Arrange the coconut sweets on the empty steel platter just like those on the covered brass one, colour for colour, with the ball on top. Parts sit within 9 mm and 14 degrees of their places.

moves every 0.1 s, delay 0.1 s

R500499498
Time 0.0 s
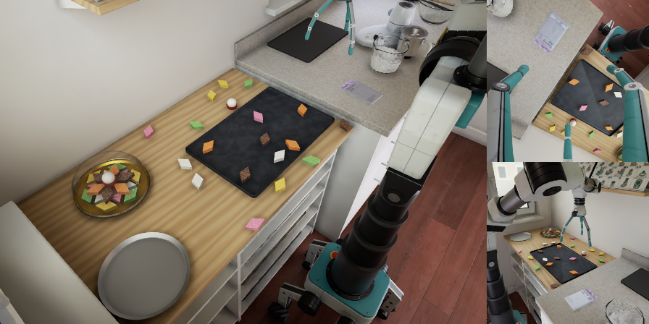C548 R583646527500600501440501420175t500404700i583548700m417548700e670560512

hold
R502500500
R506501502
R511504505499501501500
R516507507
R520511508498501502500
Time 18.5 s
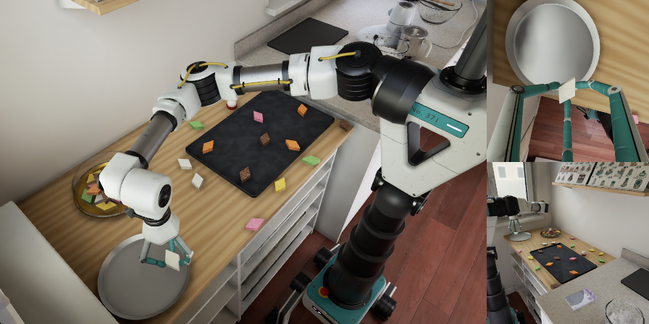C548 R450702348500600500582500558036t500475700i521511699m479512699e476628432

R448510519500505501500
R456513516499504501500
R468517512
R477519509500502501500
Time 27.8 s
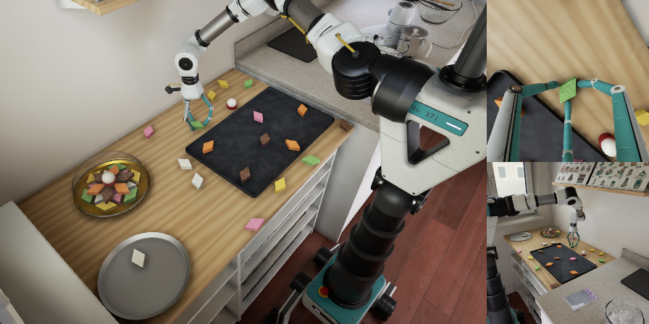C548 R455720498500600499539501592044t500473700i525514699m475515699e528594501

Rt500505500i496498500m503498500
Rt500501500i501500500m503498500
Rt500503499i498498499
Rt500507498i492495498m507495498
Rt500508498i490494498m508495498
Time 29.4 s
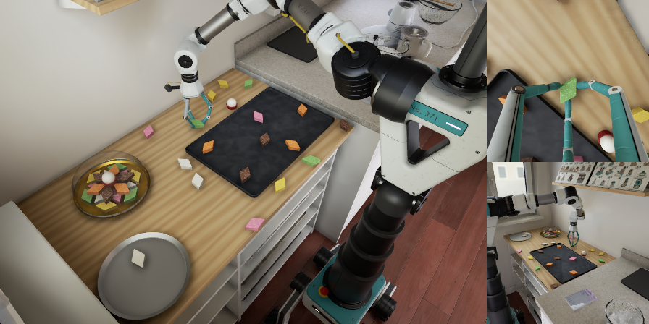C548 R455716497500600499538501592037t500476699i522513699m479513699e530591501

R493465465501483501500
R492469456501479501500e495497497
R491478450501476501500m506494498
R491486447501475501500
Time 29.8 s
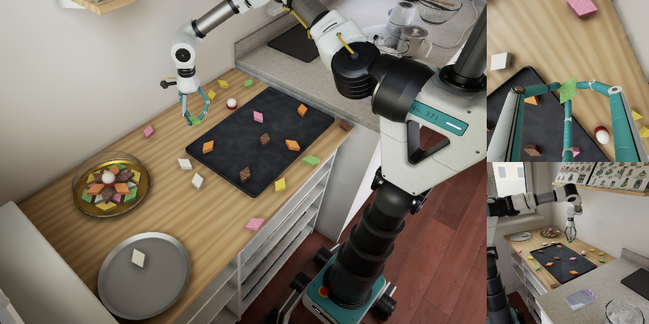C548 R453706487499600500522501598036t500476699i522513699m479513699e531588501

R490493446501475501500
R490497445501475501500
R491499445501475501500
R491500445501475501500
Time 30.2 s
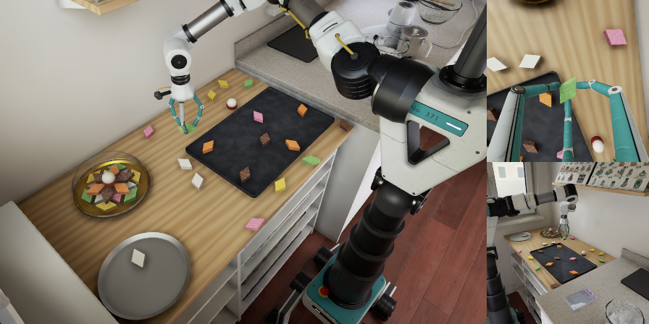C548 R449704471497600500495500600036t500476699i522513699m479513699e525589498

R491499446501475502500
R490499446501475502500
R490499447501475502500e475519488
R491499448501475501500
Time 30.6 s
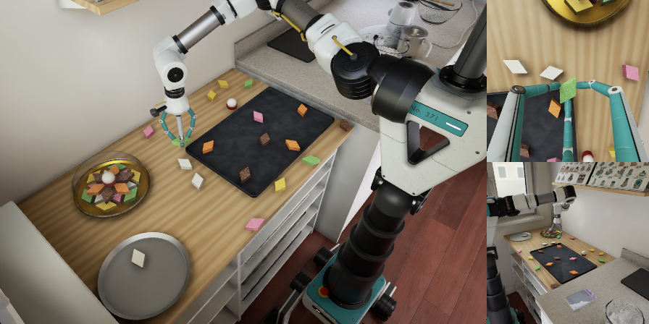C548 R446704455496600501469498595036t500476699i522513699m479513699e518593495

R491498448501475502500
R491497448501475502500i494493498
R491497448501475502500
R491497448501475502500
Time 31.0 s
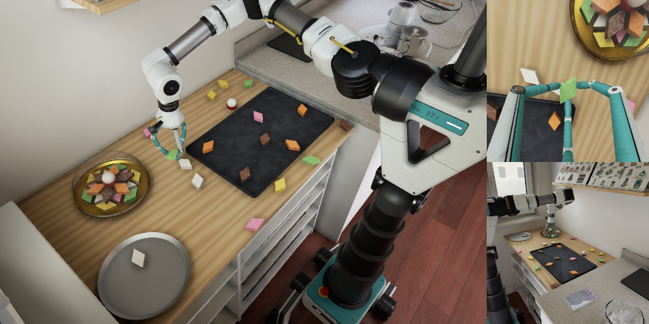C548 R443704439494600500445496583037t500476700i522513699m479513699e510598490

R492498448501475501500
R491499448501475502500
R491499449501475502500
R491499450501475502500
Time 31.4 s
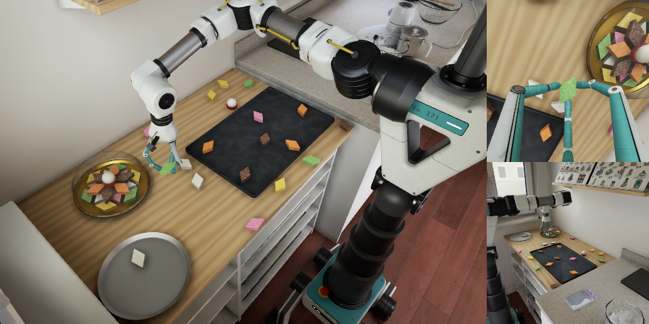C548 R439704423492600500425494566036t500476700i522512699m479513699e502604484

R491499450501475502500
R491499450501475502500
R491498449501475502500
R490498448501475502500
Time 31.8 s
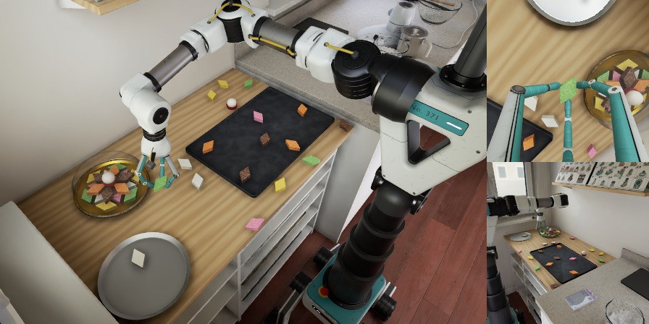C548 R436704407491600499410492543036t500476700i522512699m479513699e495610476

R490498449502475502500
R489498449501474502500
R490498449501475502500
R491498448501475502500
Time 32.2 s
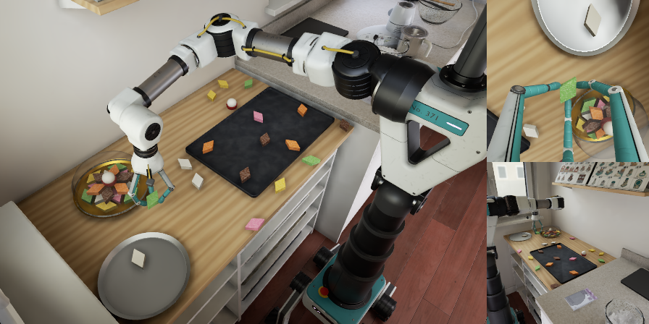C548 R432704392490599497402491517036t500476700i522512699m479513699e488616466

R492498448501475502500
R493498448501475502500
R493499448501475502500
R492498448501475502500
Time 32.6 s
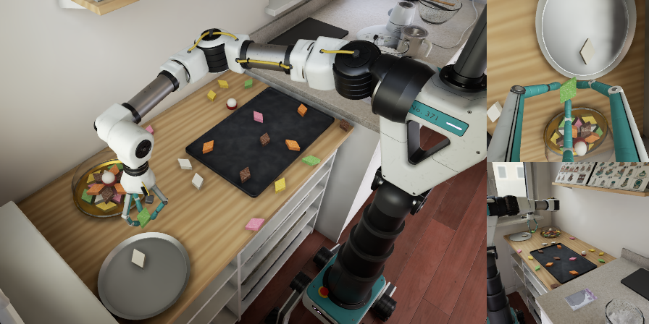C548 R429704376489599496401489491036t500476700i522512699m479513699e482621454

R491498448501475502500
R491498448501475502500
R491500448501476502500
R490503448501478502500
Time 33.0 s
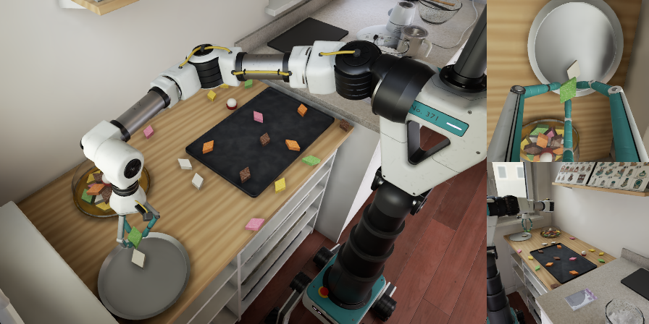C548 R426704360489599494407488465036t500476700i522512699m479513699e478624440

R490513450501483502500
R490522454
R491527461
R491526469500498501500t500507498m505494498
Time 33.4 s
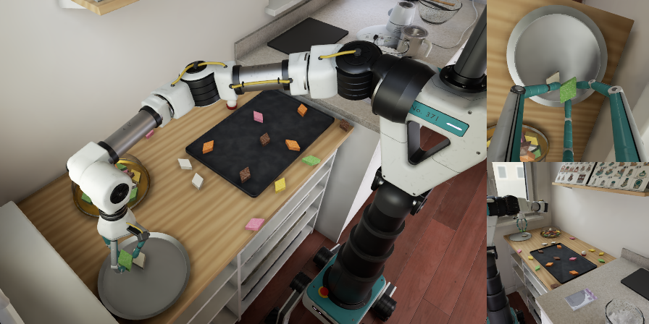C548 R422709345489599493415487449036t500476700i522512699m479513699e476628425

R491522477
R491517483
R492512488
R494508490
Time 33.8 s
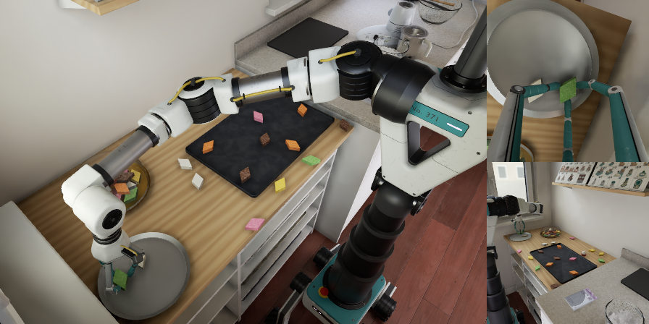C548 R419716337489599493415487448036t500476699i522512699m479512699e476631416

R496505493
R498503495
hold
hold
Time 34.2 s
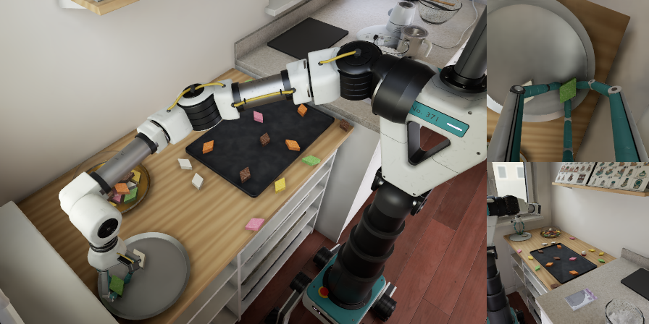C548 R417718335489599493415487448036t500476699i522512699m479512699e476632413

hold
hold
hold
hold
R502498501
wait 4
Rt500504499i497497499m502497499
Rt500499500i500500501m500500501
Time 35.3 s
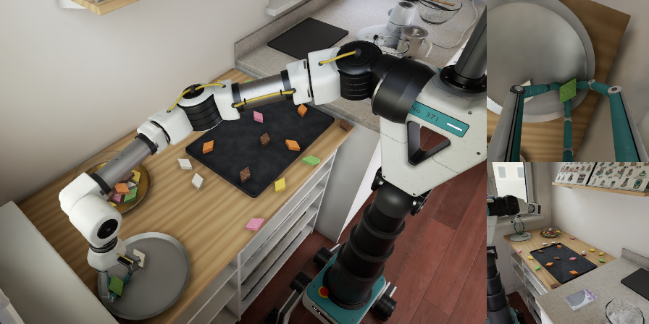C548 R417718335489599493415487448037t500475699i522512699m478512699e476632413

Ri501500500m499500500
Rt500499500i501501500m499501500
Rt500498500i502501499m498501499
Rt500497500i503501500m497501500
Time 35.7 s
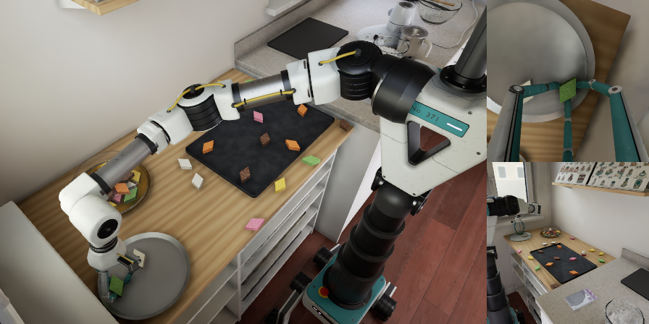C548 R417718335489599493415487448041t500473700i523513700m477513699e476632413

Ri502501500m498501500
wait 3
R503495501
R505492503t500497500i502502500m498502500
R508484506t500495500i505503500m495503500
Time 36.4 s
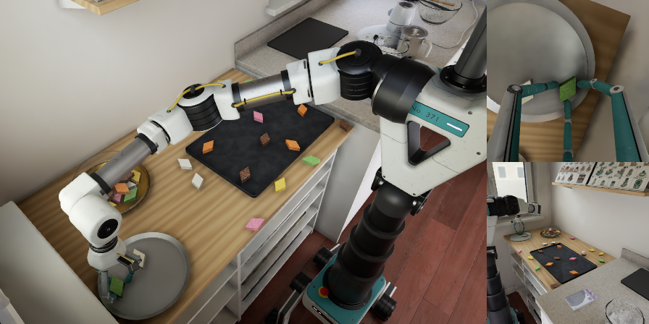C548 R417718335489599493415487448047t500470700i526515700m474515699e476632414

R511477511
R514470521500503499500i502501500
R516467531500506499500
R516470545500510498500
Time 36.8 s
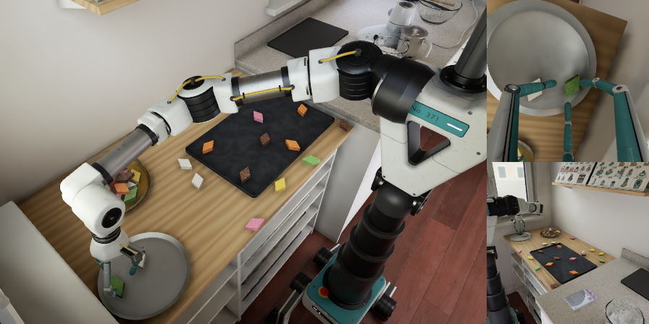C548 R421710340489599493414487450056t500466700i530517700m470517699e475629422

R517475556500513498500
R518483564500515498500
R519490568500515498500
R519494570500515498500
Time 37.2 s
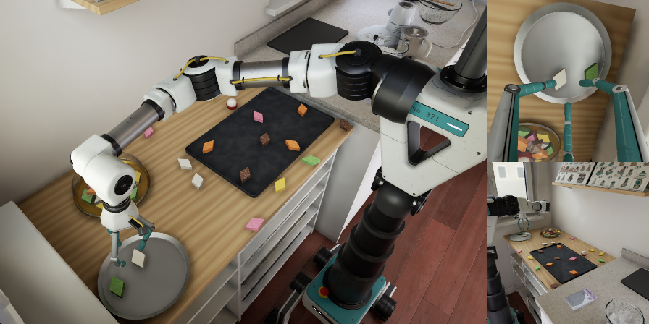C548 R425704358489599494408488463056t500466700i530517700m470517699e478624440

R519497571500515498500
R518498572500515497500
R518499572500514497500
R518498572500514498500
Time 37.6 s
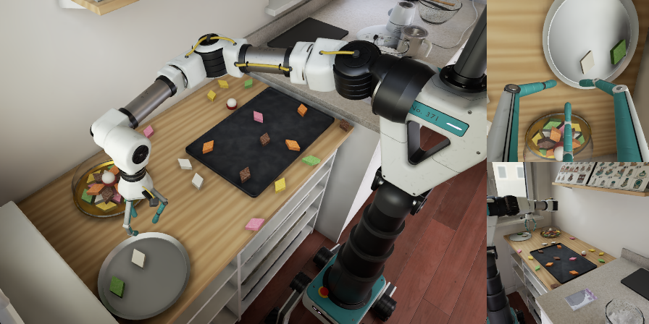C548 R431704380490599496403490478056t500466700i530517700m470517699e485619459

R518497572500514498500
R518496573500515498500
R517496573500515498500
R516497573500515498500e533473542
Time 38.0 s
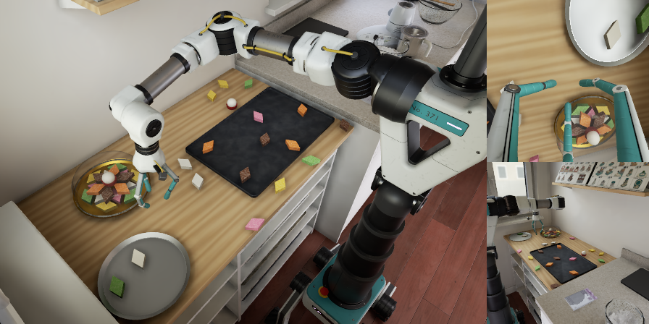C548 R436704403491600497401491493056t500466700i530517700m470517699e494611475

R516498573500514498500
R516500573500514498500
R516499572500514498500
R517499572500515498500e536474528
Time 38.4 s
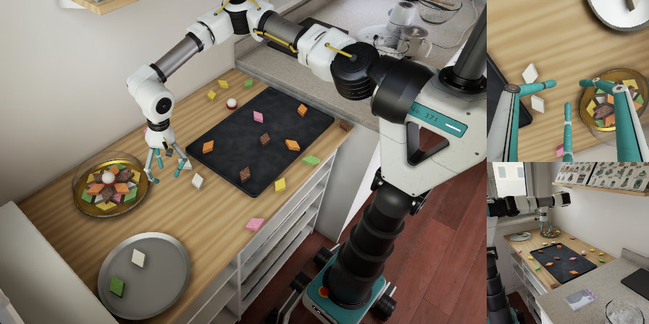C548 R440704425493600498401493508056t500466700i530517700m470517699e505602487

R518499572500515498500
R519499573500515498500
R519500574500515498500e535480521
R520500574500515498500
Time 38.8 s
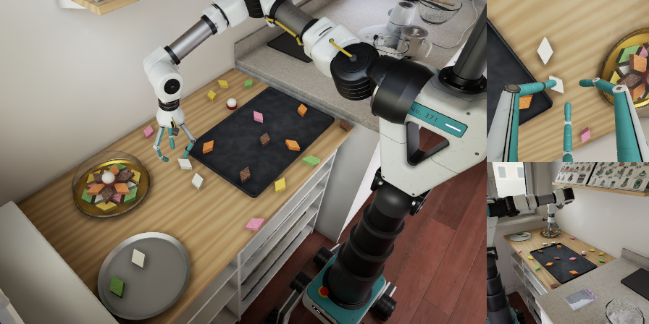C548 R445704448495600499403495524056t500466700i530517700m470517699e517593494

R520499574500515499500
R521499574500514499500
R521498573500514499500e532491514
R519497571500514498500
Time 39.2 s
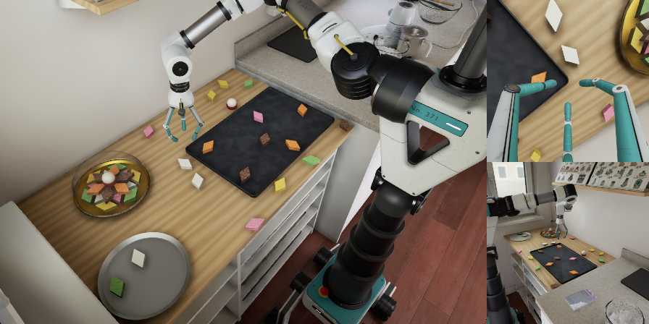C548 R451704470496600499408497539056t500466700i530517700m470517699e528588499

R517497570500515498500
R516498571500515498500
R516499572500515499500
R517499573500515499500
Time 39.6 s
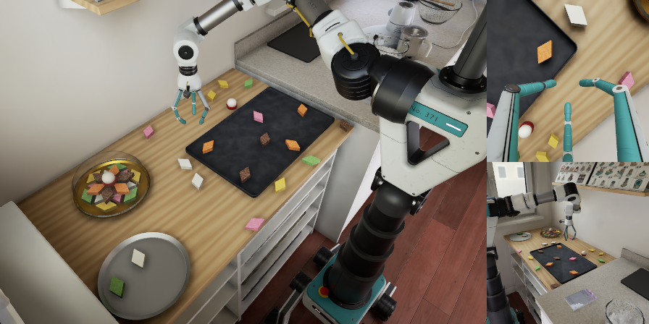C548 R456704492498600499415499553056t500466700i530517700m470517699e536586502

R517499572500514499500
R517499572500514498500e511514507
R516499571500514498500
R516500571501515499500
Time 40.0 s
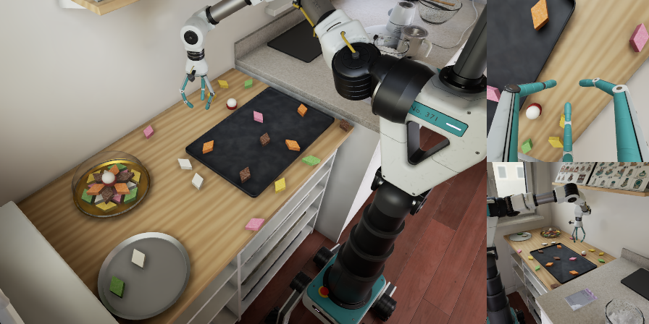C548 R461704515500600499424500565056t500466700i530517700m470517699e541588505

R516502571501514499500
R516508567501511499500
R515514560500508499500
R512521547
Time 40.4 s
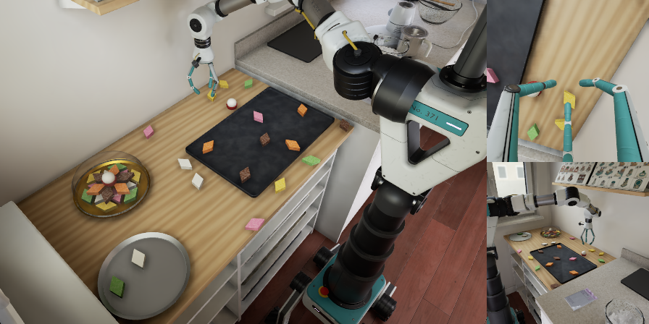C548 R466706536501600499433502575056t500466700i530517700m470517699e542594506

R509525534501502500500
R506526520
R505525509
R503521502
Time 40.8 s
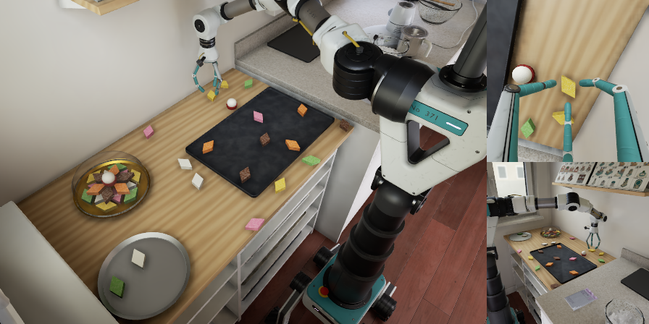C548 R468715545501600499435502576056t500466700i530517700m470517699e540602506

R502517500
R502512499
R502508498
R501504498
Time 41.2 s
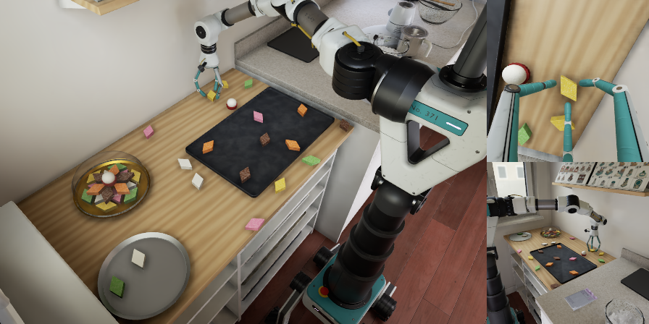C548 R469720546501600499435501576056t500466700i530517700m470517699e540605506

hold
hold
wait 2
R500498497
R498498497t500503500i497499500m502499500
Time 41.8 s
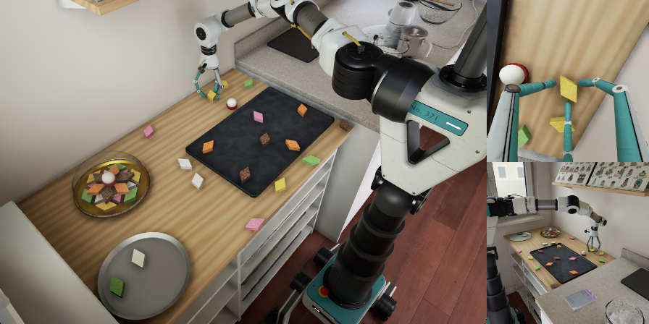C548 R469720546501600499435501576056t500466700i530517700m470517699e539606506

Rt500505500i496498500m504498500
Rt500505500i496497500
Rt500505500i496497500m504498500
Rt500505500i496497500m504498500
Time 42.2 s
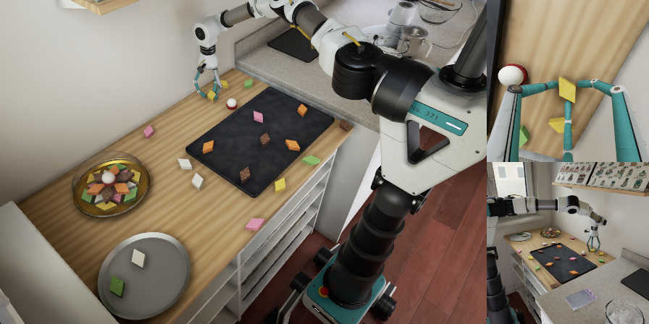C548 R468720546501600499435501576045t500472700i525514700m474515699e539606506

Rt500505500i496498500m504498500
Rt500505500i496498500m504498500
Rt500501500i499500500m504498500
Rt500504499i495497499m504498499
Rt500507498i490494497m508495498
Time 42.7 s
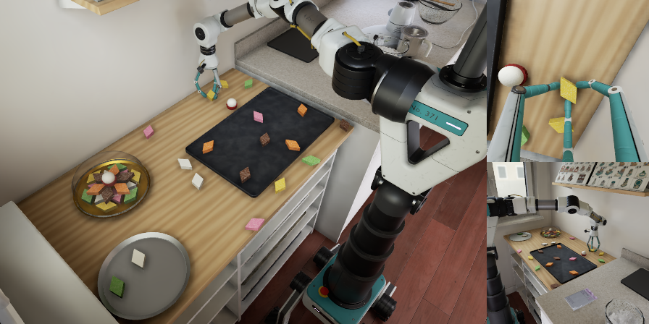C548 R468720546501600499435501576038t500476700i523513700m478513700e539606506

hold
Rt500506498m508496498
Rt500503499i490496497m510498497
Ri491497497
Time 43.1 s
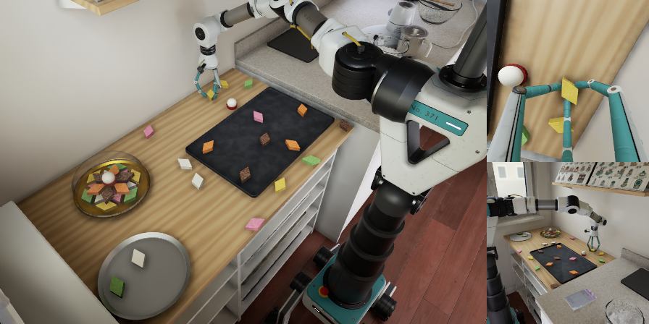C548 R468720546501600499435501576033t500480699i521511699m478511699e539606506

Ri490497497
Ri490498498m509498498
Rm509499498
hold
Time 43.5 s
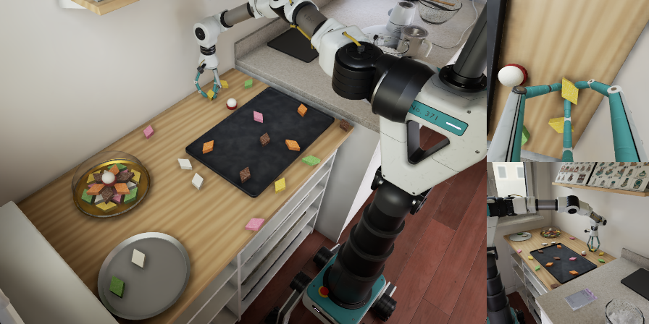C548 R468720546501600499435501576033t500480698i521511699m479512699e539606506

R501495497
R500491497t500502500m509498498
R500483496t500501500
R500476494500499500500i489498497
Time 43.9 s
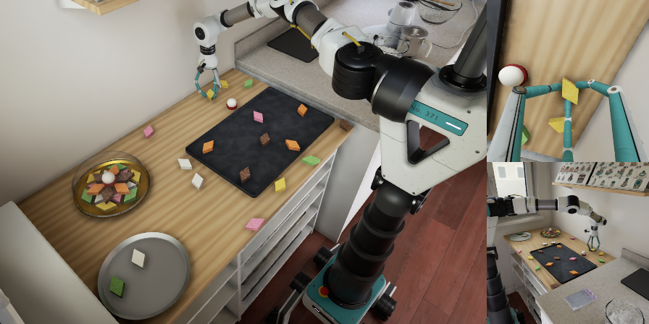C548 R468719546501600499435501576033t500480699i521511699m479512699e539605506

R499468484500497500500m510498497
R499465471500493500500
R496465457500490500500m509499498e508476500
R494470445499487500500i490499497
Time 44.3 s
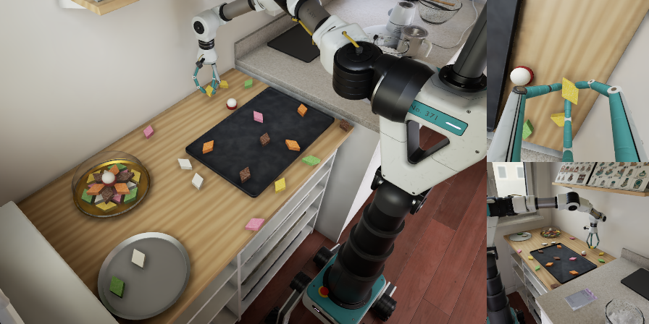C548 R467710541501600500432501573033t500480699i521511699m479512699e542596506

R493478436499486500500t500501500
R493486431499485500500m510499498
R492493427499485501500
R492498426499485501500t500499500i491499498m508499498
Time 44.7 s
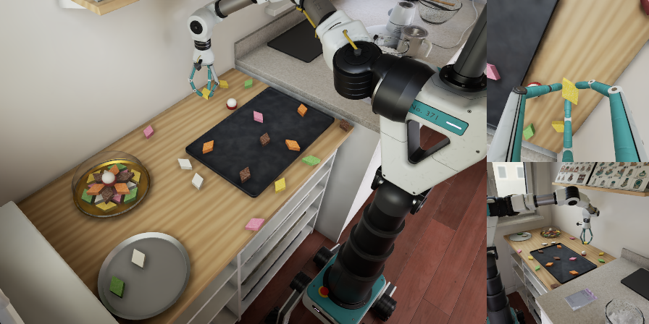C548 R465704523500600499422501562033t500480699i521512699m479513699e544589506

R491500426499485501500i493499499m506499499
R490500426499486500500t500501499i494497499m504497499
R490499426499486500500i495498499m504498499
R491498426499486500500t500501500i495498499m504498499
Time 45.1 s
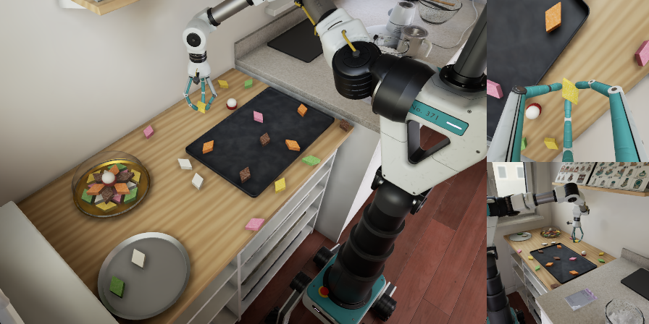C548 R462704500500600499413500549033t500480698i521511699m478512699e540586504

R492498426499485500500e476506492
R492497426498485500500m505499499
R491498426499485500500i494498499m506499499
R491498426499486501500
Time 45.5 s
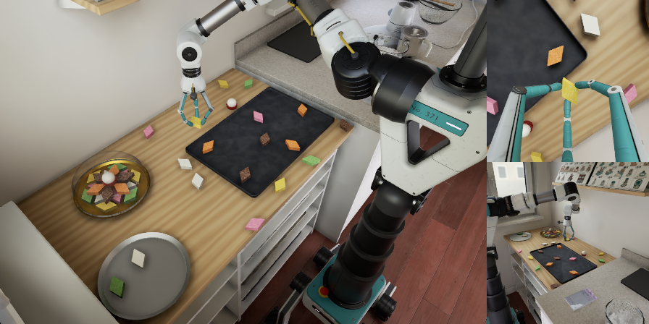C548 R459704478500600498406501535034t500480699i521511699m478512699e533586501

R491499425499486501500t500502499
R491498424499486501500
R490498424499485500500i494498498
R489498424499485501500t500501500
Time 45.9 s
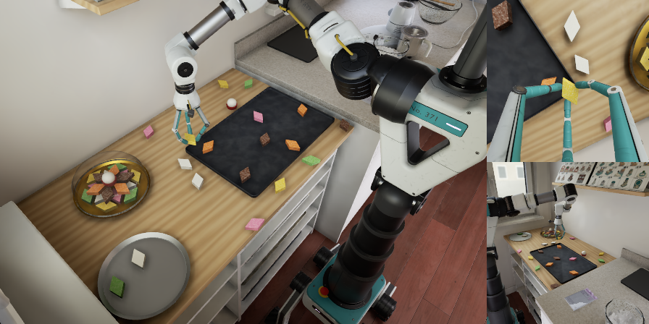C548 R455704455499600497402500520033t500480698i521511699m478512699e523590497

R490498426499485501500
R490498427499486501500
R491497428499486501500
R491497428500486501500
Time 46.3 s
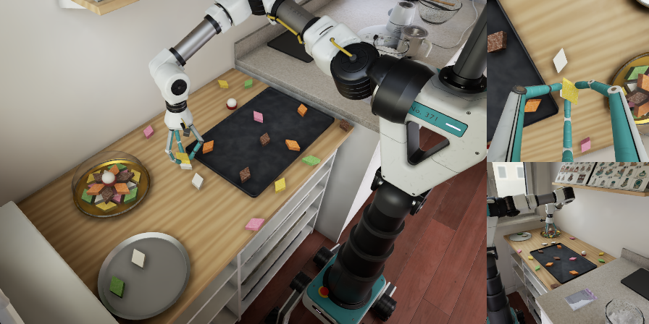C548 R452704433499600496400499505033t500480699i521511699m478512699e511597491

R491497428500486501500
R491498428500485501500
R491498429499485501500
R492499429499485501500
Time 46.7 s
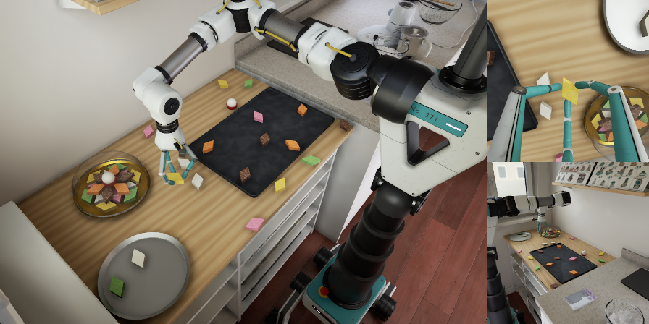C548 R448703411499600496401499489033t500480699i521511699m478512699e499607481

R492499430499486501500
R492499429499486501500e466528452
R491498428500486501500
R491498427500485501500i494499499
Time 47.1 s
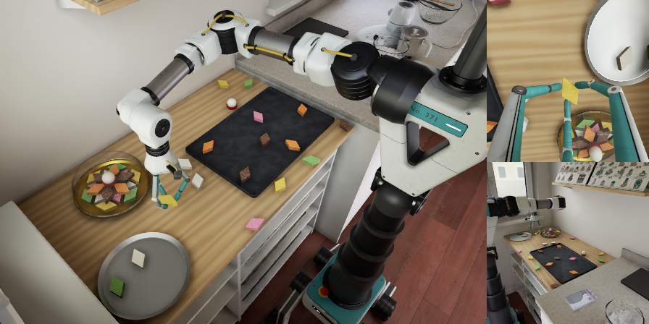C548 R445704389500600495403499474033t500480699i521511699m478512699e489616467

R492497427500485501500
R493498427499485502500
R494498427499486502500
R494499428499486502500
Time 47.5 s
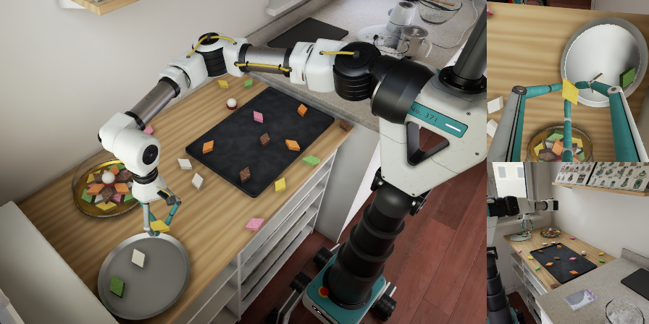C548 R442704367500600495409498459033t500480699i521512699m478512699e480623449

R494499428499486501500m506500499
R493501429499487501500
R493508434500490501500
R494517441500493501500m506499498
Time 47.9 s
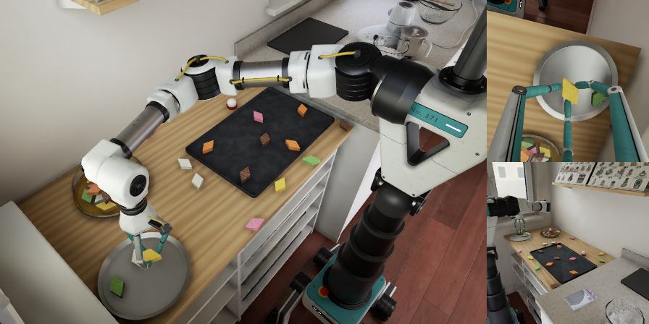C548 R439704345500600494416497446033t500480699i521512699m478513699e476627428

R495523453i493498498
R496525465
R497524476
R497522485
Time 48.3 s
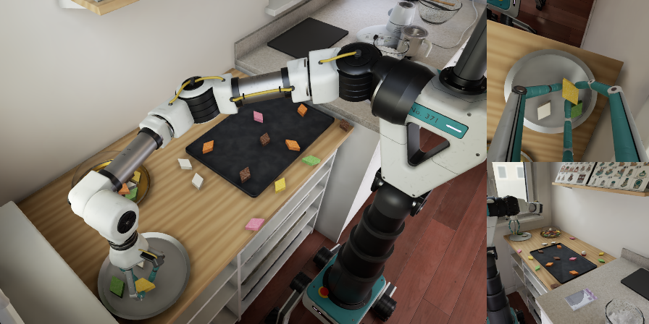C548 R437711330500600494418497443033t500481699i521512699m478513699e475631414

R497518490
R497514494
R499510496
R499506498
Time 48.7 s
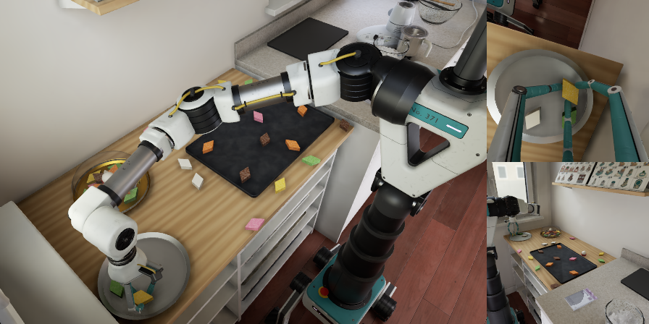C548 R436717327500600494418497443033t500481699i521512699m478513699e476633411

hold
hold
R502499500m506498499
Ri493499498
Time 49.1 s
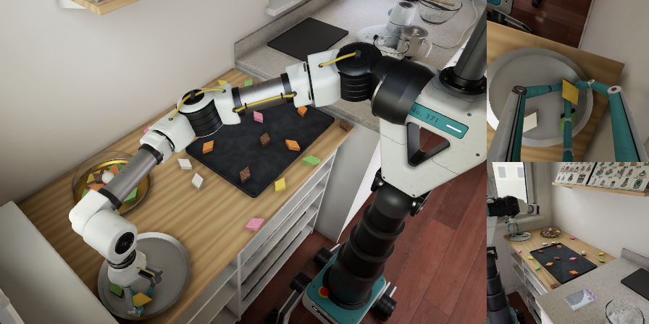C548 R435719326500600494418496443033t500480699i521512699m478513699e476634410

hold
hold
R502499499
R502499498t500500499i495499499m505499499
